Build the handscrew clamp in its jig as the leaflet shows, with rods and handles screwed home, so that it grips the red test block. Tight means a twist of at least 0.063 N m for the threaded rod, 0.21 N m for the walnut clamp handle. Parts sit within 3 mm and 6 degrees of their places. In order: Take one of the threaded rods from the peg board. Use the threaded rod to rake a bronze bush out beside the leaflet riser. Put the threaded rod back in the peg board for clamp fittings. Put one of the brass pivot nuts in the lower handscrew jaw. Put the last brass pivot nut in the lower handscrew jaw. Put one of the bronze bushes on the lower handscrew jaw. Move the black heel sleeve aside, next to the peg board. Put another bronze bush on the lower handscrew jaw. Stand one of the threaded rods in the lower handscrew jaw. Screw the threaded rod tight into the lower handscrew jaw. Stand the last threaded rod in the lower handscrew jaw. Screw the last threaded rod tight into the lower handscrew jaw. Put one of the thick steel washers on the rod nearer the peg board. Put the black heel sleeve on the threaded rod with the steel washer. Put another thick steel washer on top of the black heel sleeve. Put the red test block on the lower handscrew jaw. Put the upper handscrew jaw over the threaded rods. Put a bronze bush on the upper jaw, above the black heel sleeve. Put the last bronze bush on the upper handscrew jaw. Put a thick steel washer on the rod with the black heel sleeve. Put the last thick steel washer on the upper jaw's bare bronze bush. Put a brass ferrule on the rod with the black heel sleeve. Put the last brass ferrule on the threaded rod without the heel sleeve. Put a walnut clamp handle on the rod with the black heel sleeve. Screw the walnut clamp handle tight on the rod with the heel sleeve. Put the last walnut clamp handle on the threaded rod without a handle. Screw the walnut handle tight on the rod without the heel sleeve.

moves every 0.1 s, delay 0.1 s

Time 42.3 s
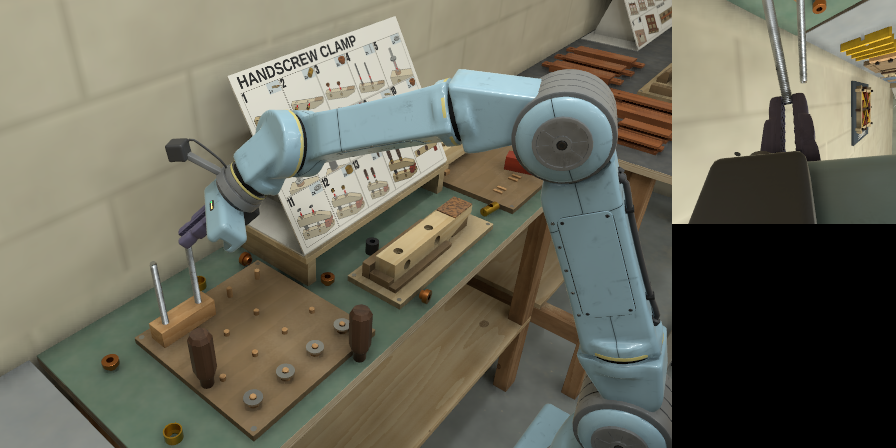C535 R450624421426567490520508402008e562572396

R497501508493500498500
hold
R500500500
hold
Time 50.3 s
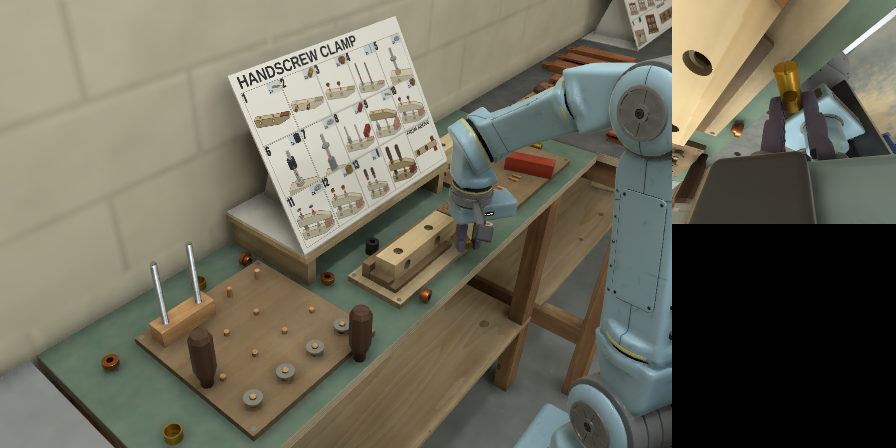C535 R557658455500600500595500532017e591565393

R470500462500468500500
R475505472500475500500
R481510484499484500500
R490507494499493500500
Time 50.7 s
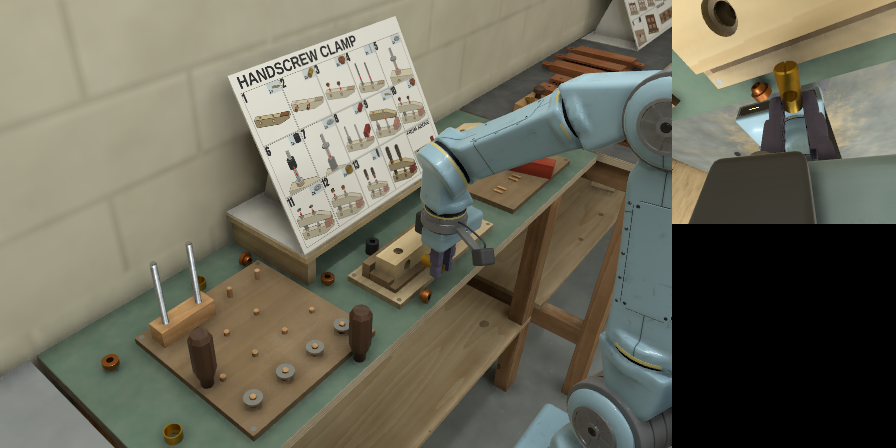C535 R544659439501600501571499571017e590564387

R497502499
hold
hold
hold
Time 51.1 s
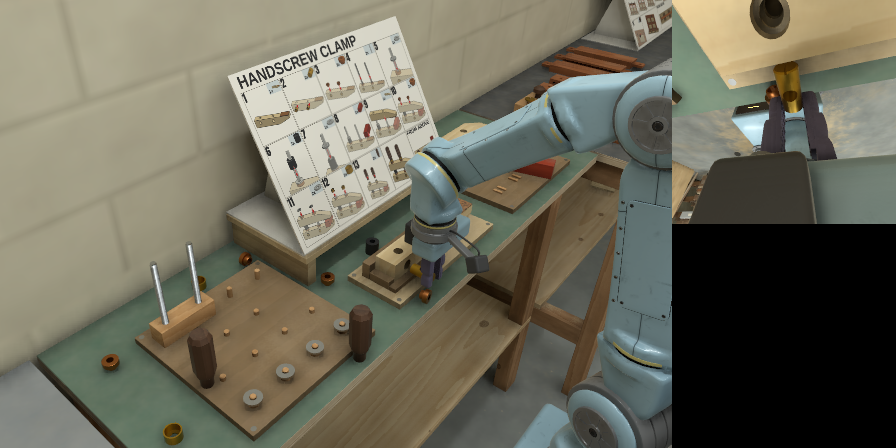C535 R541661438501600500566500575017e589564389

hold
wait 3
R498499503500499500500
R496499505501499499500
R494500507
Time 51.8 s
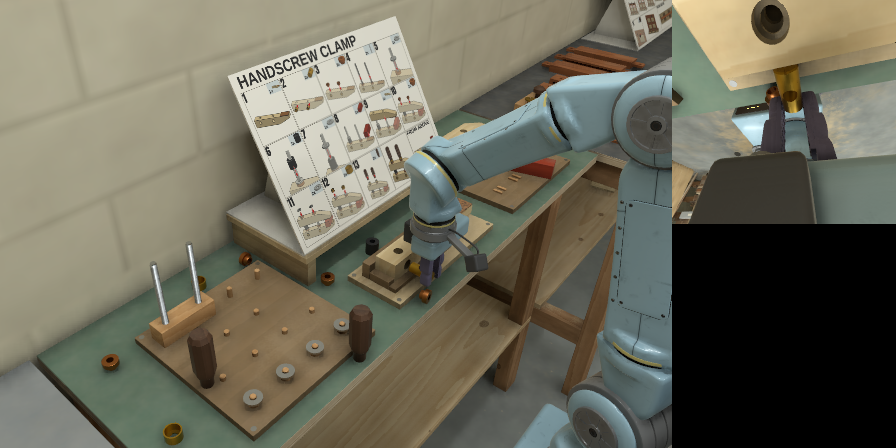C535 R540660439501600500566499576017e588565390

R493500506
R495500504
hold
R499500501500499500500
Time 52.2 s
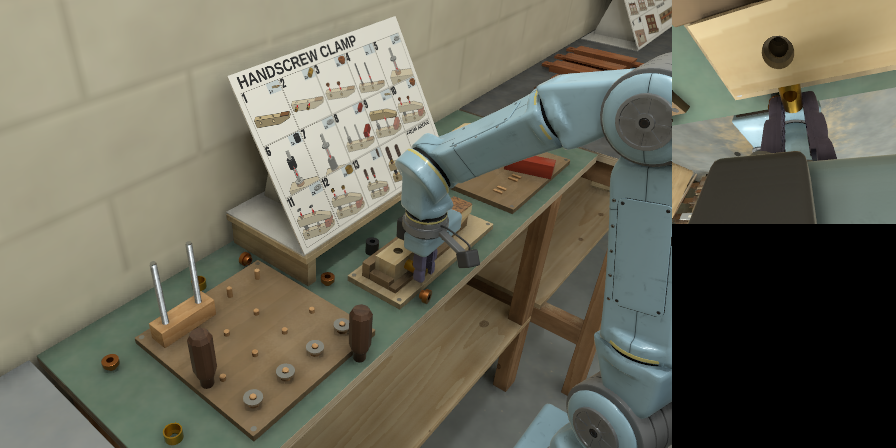C535 R538661441502600500566499575017e587565392

hold
hold
R497500503
R493500506
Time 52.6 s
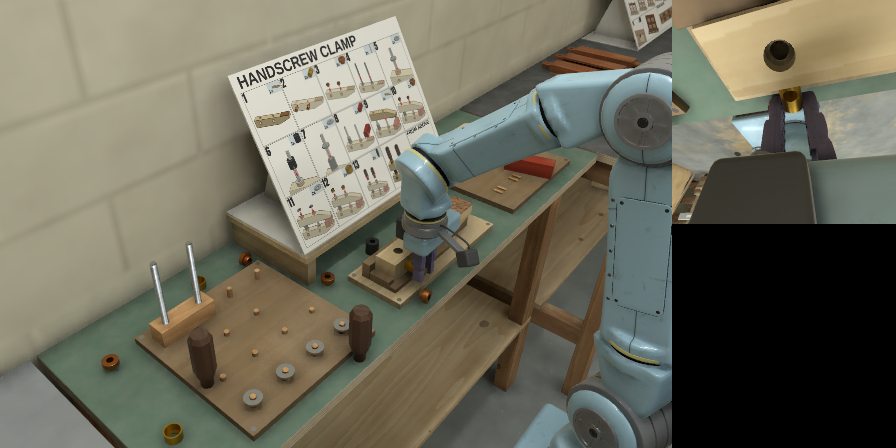C535 R538660441502600500565499576017e587565392

R491500507
R492499506
R496499504
hold
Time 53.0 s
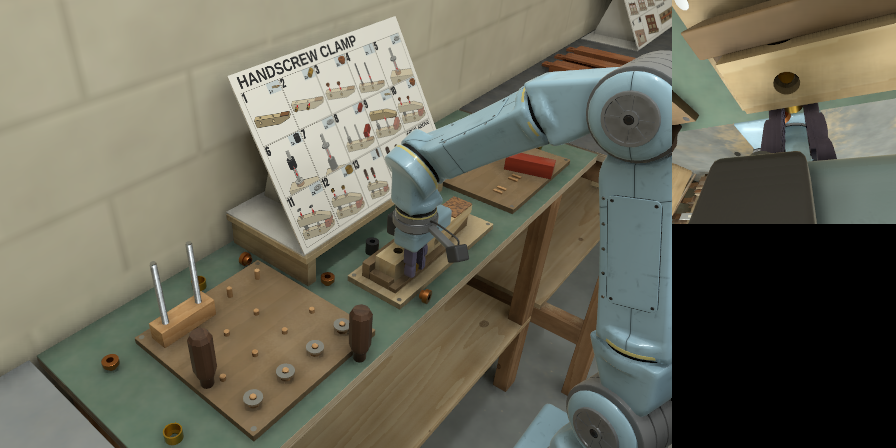C535 R535660444502600500565499576017e584566396

R500500500
hold
R500500500500500500515
R500500500500500500506
hold
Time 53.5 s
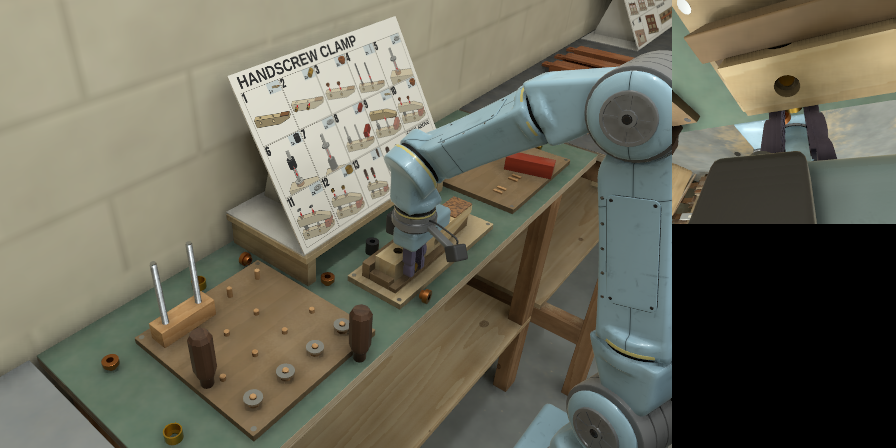C535 R535660444502600500565499576019e584566396

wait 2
R499500499
R499500497
R505500493500500500505
R511500491500500501484
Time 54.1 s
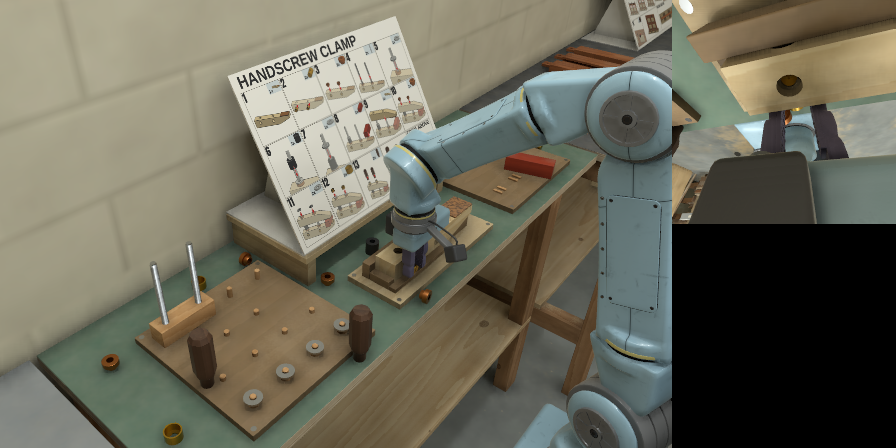C535 R534661444502600500565499576023e584566395

R510497498503501505500
R507495505505501508500
R504496505504501506500
hold
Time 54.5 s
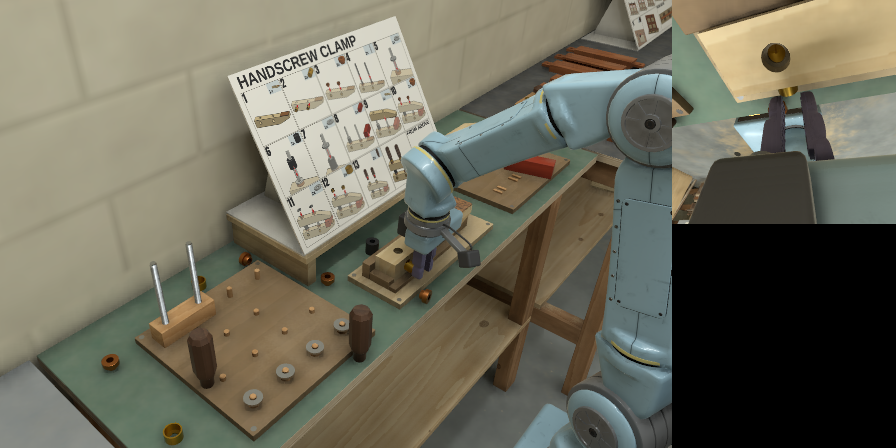C535 R538659442495600504566500575009e589565390

R497500503
R494500505
R492501506
R491500507500499500497
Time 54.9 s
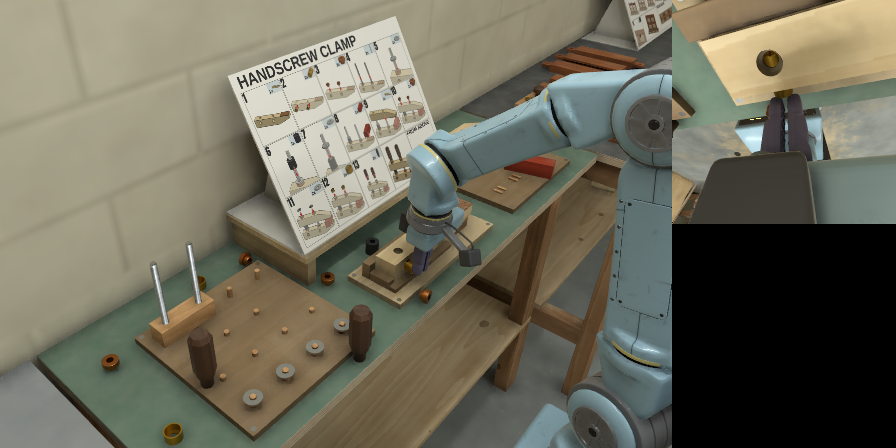C535 R538659444494600505566500575004e589565390

R490501509501499501497
R488502510
R495501504500500500507
R499500501500500500497
